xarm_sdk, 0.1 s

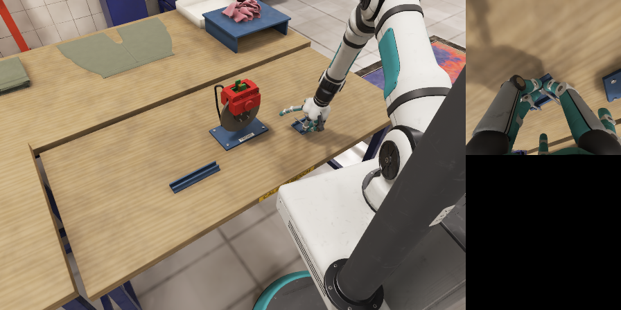R 622 -154 43, 23 6 -97, 94 26 24, 150, tips 0 -18 147, 12 -3 149, 67 92 131, -69 95 130, -13 -3 150. Base. Camera -167 412 892, 64 -20 -74, -32 -95 -2
arm.set_servo_cartesian([622.4, -154.4, 43.1, 166.1, 0.2, 105.5])
arm.set_gripper_position(808)
arm.move_thumb(0.0, -18.4, 147.0)
arm.move_index(12.4, -2.7, 149.2)
arm.move_middle(67.1, 92.3, 131.3)
arm.move_ring(-68.5, 94.6, 129.7)
arm.move_little(-13.0, -3.3, 150.0)
base.move(0.0, 0.0, 0.0)

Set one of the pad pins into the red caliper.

arm.set_servo_cartesian([622.1, -155.0, 51.2, 166.1, 0.1, 105.4])
arm.set_gripper_position(809)
arm.move_index(3.9, -1.8, 145.3)
arm.move_middle(68.7, 94.6, 128.8)
arm.move_ring(-68.6, 94.9, 129.5)
arm.move_little(-3.2, -1.9, 145.4)
